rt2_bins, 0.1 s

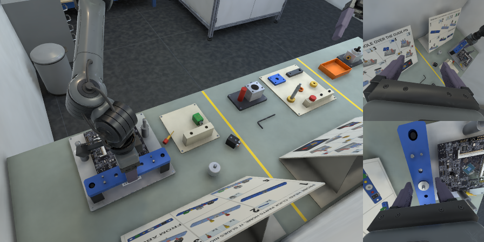R 309 -485 947, 0 1 -100, -98 17 0, 59. L 495 107 1239, 32 -68 -66, -84 -53 15, 94. Base. Camera 618 -595 1563, -45 43 -79, 62 78 7

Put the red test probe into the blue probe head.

0 126 132 135 130 129 132 196 128 128 128 128 128 128 0 128 128 128
